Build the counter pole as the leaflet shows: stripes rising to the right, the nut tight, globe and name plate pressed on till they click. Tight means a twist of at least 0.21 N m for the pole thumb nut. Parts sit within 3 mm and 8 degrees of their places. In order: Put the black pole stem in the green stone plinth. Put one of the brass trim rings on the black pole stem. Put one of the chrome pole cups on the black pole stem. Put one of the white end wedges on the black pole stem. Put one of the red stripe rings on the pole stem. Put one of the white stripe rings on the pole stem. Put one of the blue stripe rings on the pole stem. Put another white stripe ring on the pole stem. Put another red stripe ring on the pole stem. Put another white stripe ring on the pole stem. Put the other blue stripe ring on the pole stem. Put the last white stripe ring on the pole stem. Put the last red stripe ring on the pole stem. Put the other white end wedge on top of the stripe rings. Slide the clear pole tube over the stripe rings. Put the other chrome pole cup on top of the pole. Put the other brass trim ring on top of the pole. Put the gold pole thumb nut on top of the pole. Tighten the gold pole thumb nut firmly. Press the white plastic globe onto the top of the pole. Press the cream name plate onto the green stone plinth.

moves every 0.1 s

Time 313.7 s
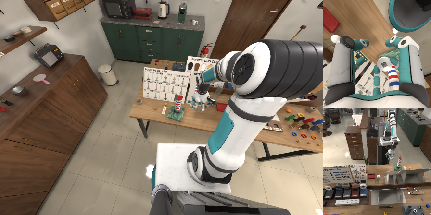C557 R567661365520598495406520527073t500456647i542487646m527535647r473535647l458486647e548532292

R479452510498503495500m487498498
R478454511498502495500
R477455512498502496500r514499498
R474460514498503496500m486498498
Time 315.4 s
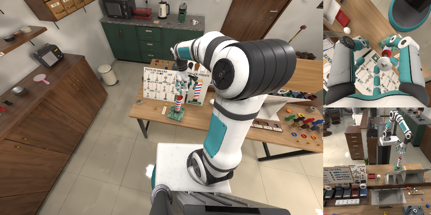C557 R541633378534593487412536532073t500456647i542487646m527536647r473536647l458486647e539533295

hold
hold
Rm482497496r517498496
R502499498r518498496
hold
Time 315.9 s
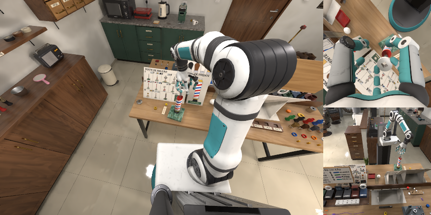C557 R541633378534593487412536532073t500456647i542487646m527536647r473536647l458486647e539533295

hold
Rm481497496
hold
R501500499r519498496
R502502499
R502506498500500501500m480497495
R501512498500500502500
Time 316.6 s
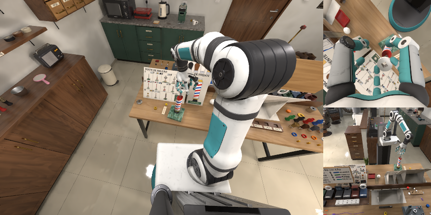C557 R541634378533593487412536532073t500456647i542487646m527536647r473536647l458486647e539533295

R501518498
R501521498500499501500m480497495
R501523499r520498496
R502523499m479497495
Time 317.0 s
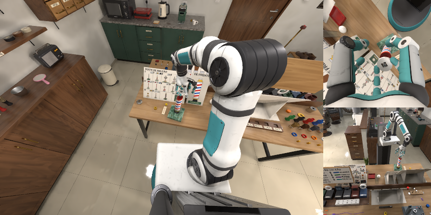C557 R541643378532594487412535531073t500456647i542487646m527536646r473536647l458486647e539535298

R502522498r520497495
R501520498
R501517499
R501512499
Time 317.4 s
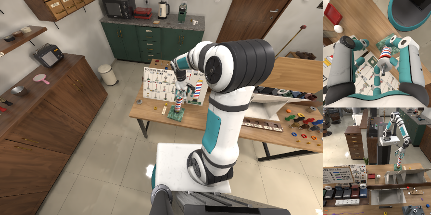C557 R541652378532594487412535531072t500456647i542487646m525536646r474537647l458486647e538537302

R502507499t500498500i501499500m482499496r519498496l498499500
R504501498t500495500i505498500m484502497r517501496l495498500
R506498496t500491500i508497500m486505497r515504497l492497500
R507496496t500490500i510497500m496509499r505509499l490497500
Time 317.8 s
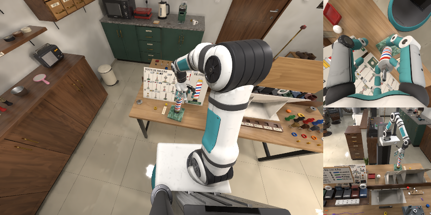C557 R543654377532594487412535531076t500452647i546485646m523538646r476538646l454485647e538537303

R506496497t500489500i511497500m503511500r497511500l489497500
R505497497m506509500r495509500
R505497497t500501500i499500500m506501500r495501500l501500500
Rt500501500i500499500m507500501r494501501l499500500
